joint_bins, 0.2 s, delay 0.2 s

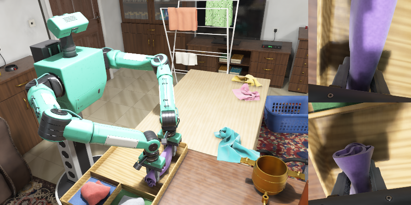R joints 98 33 -123 85 -79 62 -43, 654 -210 817, 0 0 -100, -100 -1 0, 29. L joints 93 2 -116 67 103 -68 -28, 655 -30 817, 0 0 -100, -100 0 0, 31. Torso joints 591. Base. Camera 1070 -874 1668, -43 75 -51, 88 46 -7

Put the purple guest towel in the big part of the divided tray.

128 128 128 128 128 128 128 65 128 128 128 128 128 128 128 71 128 128 128 128
